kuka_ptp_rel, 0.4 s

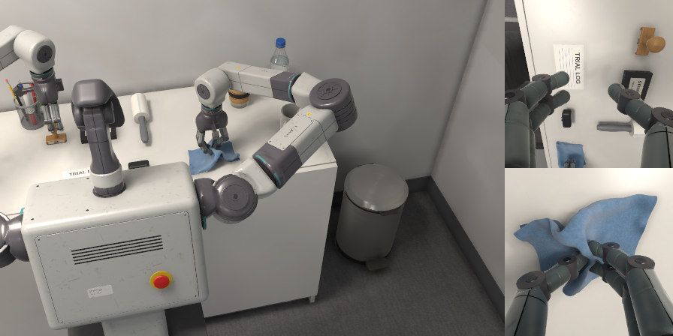R joints -38 119 46 108 -76 72 127, 529 -281 843, 0 4 -100, -2 100 4, 0, tips 0 -9 145, 12 5 147, -12 5 147. L joints 128 39 -99 90 -73 95 50, 580 142 992, 0 0 -100, 100 0 0, 42, tips 0 30 145, 12 -29 146, -12 -29 146. Torso joints 137. Camera -777 -86 2104, 68 -17 -71, -23 -97 1

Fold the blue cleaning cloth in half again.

R: PTP_REL {A1 1.35, A2 6.14, A3 4.18, A4 0.19, A5 4.19, A6 2.85, A7 5.48}
L: PTP_REL {A1 0.06, A2 0.01, A3 0.03, A4 0.03, A5 0.02, A6 0.04, A7 0.03}
L: GRIP(42.3)
